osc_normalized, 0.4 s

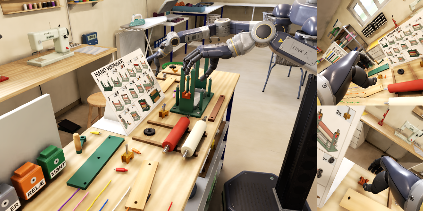R 746 -191 96, 4 20 -98, 98 -20 0, 46, tips 15 17 124, 21 77 125, 4 78 126, -12 78 122, -27 80 109. L 490 359 311, 43 0 -90, -90 0 -43, 42, tips 15 -18 124, 21 -75 125, 4 -75 125, -13 -76 122, -27 -78 109. Base. Camera 490 1149 600, 14 -87 -47, -99 -15 0

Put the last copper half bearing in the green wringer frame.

[0.004, -0.012, -0.092, 0.000, 0.000, 0.000, 0.04, 0.000, 0.000, 0.000, 0.000, 0.000, 0.000, 0.000, 0.000, 0.000, 0.000, 0.000, 0.000, 0.000, 0.000, 0.000, 0.001, -0.002, 0.000, 0.000, 0.000, 0.000, 0.12, 0.000, 0.000, 0.000, 0.000, 0.000, 0.000, 0.000, 0.000, 0.000, 0.000, 0.000, 0.000, 0.000, 0.000, 0.000, 0.000, 0.000, 0.000]
